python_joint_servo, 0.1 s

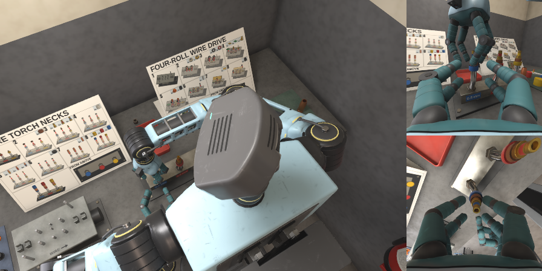R joints 72 -8 -88 83 -109 92 54, 351 138 142, 0 0 -100, -81 -59 0, 27, tips 19 -22 131, 19 22 131, -19 22 131, -19 -22 131. L joints 29 56 -121 112 -101 -91 -141, 290 151 120, 90 -38 22, -39 -92 0, 42, tips 19 29 131, 19 -30 132, -19 -29 131, -19 29 131. Torso joints 779. Base. Camera -88 165 1079, 45 -23 -86, -49 -87 -2
right.servo_j([1.248, -0.147, -1.532, 1.446, -1.904, 1.611, 0.946])
right.gripper.move(0.027)
right.move_thumb(0.019, -0.022, 0.131)
right.move_index(0.019, 0.022, 0.131)
right.move_middle(-0.019, 0.022, 0.131)
right.move_ring(-0.019, -0.022, 0.131)
left.servo_j([0.510, 0.969, -2.105, 1.953, -1.768, -1.593, -2.459])
left.gripper.move(0.042)
left.move_thumb(0.019, 0.029, 0.131)
left.move_index(0.019, -0.030, 0.132)
left.move_middle(-0.019, -0.029, 0.131)
left.move_ring(-0.019, 0.029, 0.131)
torso.move(0.779)
base.move(0.000, 0.000, 0.000)

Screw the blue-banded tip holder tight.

right.servo_j([1.249, -0.158, -1.533, 1.447, -1.904, 1.615, 0.958])
right.gripper.move(0.028)
right.move_thumb(0.018, -0.022, 0.131)
left.move_index(0.019, -0.029, 0.131)
left.move_middle(-0.019, -0.028, 0.131)
